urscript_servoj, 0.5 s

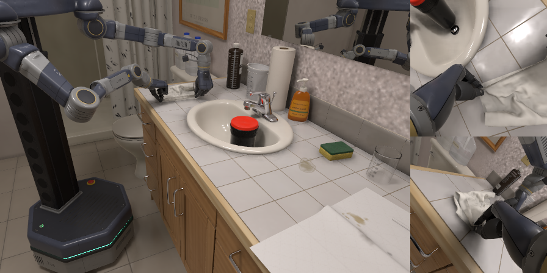R joints -11 53 -79 80 32 -43 25, 364 279 816, 10 26 -96, 33 90 28, 0, tips 14 42 124, 16 54 126, 6 45 63, -10 43 56, -22 42 51. L joints 54 76 -86 59 82 -85 -36, 503 403 817, -45 29 -85, -63 57 53, 0, tips 14 -41 126, 18 -53 126, 7 -45 63, -10 -43 56, -22 -42 51. Torso joints 518. Camera 967 -859 1324, -27 83 -49, 94 33 3
servoj([-0.1934, 0.9330, -1.3799, 1.4027, 0.5553, -0.7435, 0.4449]) # right
rq_move(255) # right
set_thumb([0.014, 0.042, 0.124]) # right
set_index([0.016, 0.054, 0.126]) # right
set_middle([0.006, 0.045, 0.063]) # right
set_ring([-0.010, 0.043, 0.056]) # right
set_little([-0.022, 0.042, 0.051]) # right
servoj([0.9509, 1.3334, -1.4965, 1.0236, 1.4366, -1.4760, -0.6222]) # left
rq_move(255) # left
set_thumb([0.014, -0.041, 0.126]) # left
set_index([0.018, -0.053, 0.126]) # left
set_middle([0.007, -0.045, 0.063]) # left
set_ring([-0.010, -0.043, 0.056]) # left
set_little([-0.022, -0.042, 0.051]) # left
set_torso([0.518])

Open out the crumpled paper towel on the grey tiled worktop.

servoj([-0.1944, 0.9322, -1.3823, 1.3971, 0.5574, -0.7424, 0.4423]) # right
set_thumb([0.016, 0.054, 0.120]) # right
set_index([0.019, 0.039, 0.121]) # right
set_little([-0.021, 0.041, 0.051]) # right
servoj([0.9500, 1.3324, -1.4974, 1.0204, 1.4360, -1.4747, -0.6250]) # left
set_thumb([0.016, -0.061, 0.119]) # left
set_index([0.019, -0.034, 0.118]) # left
set_little([-0.021, -0.042, 0.051]) # left
